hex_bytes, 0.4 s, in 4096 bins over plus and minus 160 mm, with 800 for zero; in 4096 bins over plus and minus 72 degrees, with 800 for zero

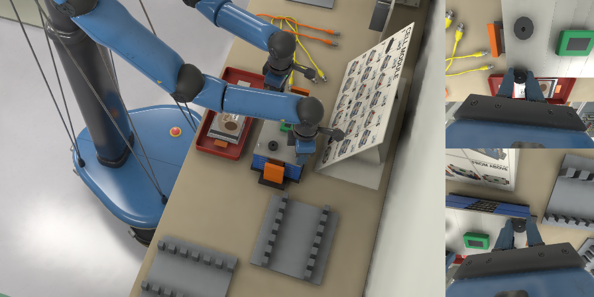R 195 1554 840, 0 100 0, 2 0 -100, 28. L 138 1553 1050, 0 100 0, -49 0 -87, 26. Base. Camera 1677, -1 87 48, 100 2 0

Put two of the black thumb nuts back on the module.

80380180680280480D8BE7FE7FC7FE7FF80080F9BC800800800
